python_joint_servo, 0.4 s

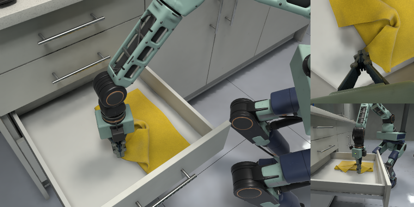R joints -3 67 22 77 -31 42 -78, 590 164 499, 0 0 -100, -92 -40 0, 0. Torso joints 130. Camera 417 641 1302, 9 -65 -76, -99 -13 0
arm.servo_j([-0.048, 1.161, 0.382, 1.349, -0.539, 0.735, -1.358])
arm.gripper.move(0.000)
torso.move(0.130)

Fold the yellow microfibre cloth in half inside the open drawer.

arm.servo_j([-0.059, 1.197, 0.390, 1.270, -0.533, 0.775, -1.376])
